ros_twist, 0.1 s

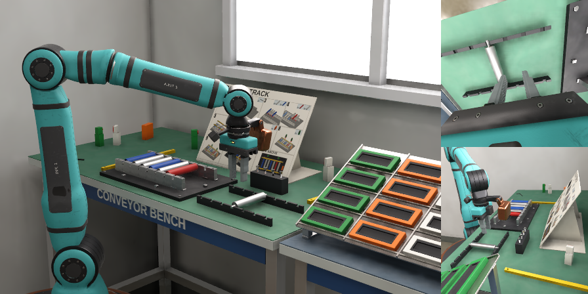R 485 -239 908, 0 1 -100, -30 96 1, 33. Base. Camera -496 -1936 1508, 46 85 -25, 88 -48 -1

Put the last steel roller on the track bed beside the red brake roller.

twist: {linear: {x: 0.019, y: -0.090, z: -0.056}, angular: {x: 0.00, y: 0.00, z: 0.00}}
gripper: {position: 0.033}
cmd_vel: {linear: {x: 0.000, y: 0.000}, angular: {z: 0.00}}
